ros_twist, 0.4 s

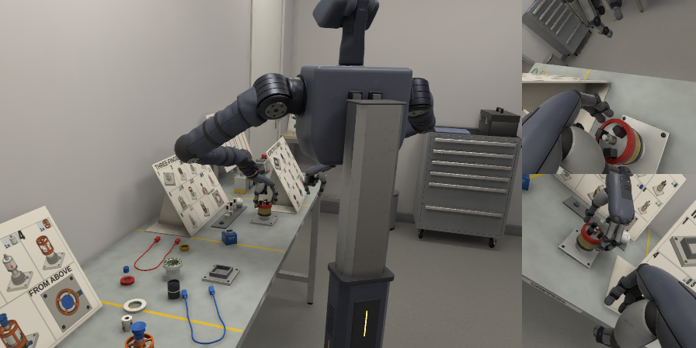R 432 -67 125, 1 0 -100, 53 85 1, 16, tips 15 25 124, 15 69 126, 7 43 74, -10 40 66, -21 39 60. L 462 133 79, -1 1 -100, -38 92 1, 70, tips 15 -4 125, 24 -89 125, 7 -89 126, -10 -39 63, -22 -39 58. Base. Camera -1066 547 632, 93 -24 -26, -24 -97 2

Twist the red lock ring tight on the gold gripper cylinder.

right_twist: {linear: {x: 0.000, y: 0.000, z: 0.000}, angular: {x: 0.00, y: 0.00, z: 0.00}}
right_gripper: {position: 0.016}
right_thumb: {thumb_x: 0.000, thumb_y: 0.000, thumb_z: 0.000}
right_index: {index_x: 0.000, index_y: 0.000, index_z: 0.000}
right_middle: {middle_x: 0.000, middle_y: 0.000, middle_z: 0.000}
right_ring: {ring_x: 0.000, ring_y: 0.000, ring_z: 0.000}
right_little: {little_x: 0.000, little_y: 0.000, little_z: 0.000}
left_twist: {linear: {x: 0.001, y: -0.003, z: 0.000}, angular: {x: 0.00, y: -0.01, z: 1.51}}
left_gripper: {position: 0.070}
left_thumb: {thumb_x: 0.000, thumb_y: 0.000, thumb_z: 0.000}
left_index: {index_x: 0.000, index_y: 0.000, index_z: 0.000}
left_middle: {middle_x: 0.000, middle_y: 0.000, middle_z: 0.000}
left_ring: {ring_x: 0.000, ring_y: -0.002, ring_z: 0.001}
left_little: {little_x: -0.001, little_y: 0.000, little_z: 0.002}
cmd_vel: {linear: {x: 0.000, y: 0.000}, angular: {z: 0.000}}
